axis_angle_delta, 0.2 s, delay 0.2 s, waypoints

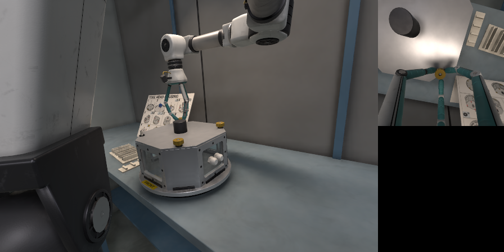R 591 -135 180, 0 0 -100, 89 45 0, 29, tips 0 -22 198, 16 9 199, -19 12 199. Base. Camera -143 -169 328, 97 1 -25, -2 -99 -10

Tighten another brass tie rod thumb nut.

position: 0.0 0.0 0.0; rotation: -0.10 0.01 1.00 1.1; gripper: 3.0; thumb: 0.0 -0.3 0.2; index: 0.1 0.1 0.1; middle: 0.3 -0.2 0.1
base: 0.0 0.0 0.0
